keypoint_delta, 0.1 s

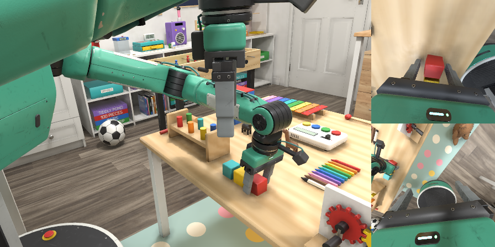R 51 137 370, 0 100 0, -19 0 -98, 110. L 162 448 619, -10 98 15, -83 0 -56, 63. Camera 469, -3 38 92, 100 7 0

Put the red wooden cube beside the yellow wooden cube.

R500500500500500500500500500 L501493498
